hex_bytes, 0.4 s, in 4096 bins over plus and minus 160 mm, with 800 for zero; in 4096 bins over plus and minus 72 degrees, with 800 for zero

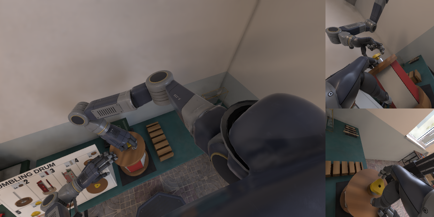R -172 606 264, 1 100 0, 95 -1 -30, 70, tips 15 5 124, 24 89 125, 6 89 125, -10 40 66, -21 39 60. L -247 693 185, 57 60 56, -43 80 -41, 96, tips 15 12 123, 21 -105 124, 4 -106 125, -12 -107 122, -28 -104 102. Base. Camera 887, 0 79 61, 100 0 0

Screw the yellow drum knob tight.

7FD7EC81180D7FB80E8BC8008B38007FD7527FB800759800800800800800800800800800800800800800163800800800800800800800800800800800800800800800800800800
